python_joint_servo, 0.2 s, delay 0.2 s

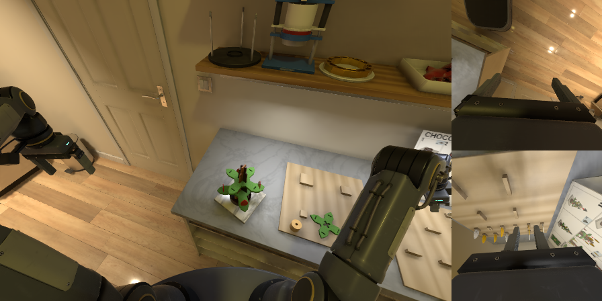R joints 30 49 -48 57 -7 46 64, 352 -776 982, -21 -53 -82, 93 -37 0, 30. L joints 4 11 -25 78 -13 82 -28, 401 467 1161, 0 0 -100, 0 100 0, 110. Torso joints 570. Base. Camera 56 3 1586, 70 -2 -71, -2 -100 0
right.servo_j([0.518, 0.860, -0.843, 0.998, -0.117, 0.810, 1.113])
right.gripper.move(0.030)
left.servo_j([0.068, 0.193, -0.444, 1.370, -0.227, 1.430, -0.485])
left.gripper.move(0.110)
torso.move(0.570)
base.move(0.000, 0.000, 0.000)

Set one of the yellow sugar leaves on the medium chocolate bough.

right.servo_j([0.518, 0.859, -0.843, 1.003, -0.116, 0.800, 1.116])
right.gripper.move(0.024)
base.move(-0.028, -0.077, -0.003)
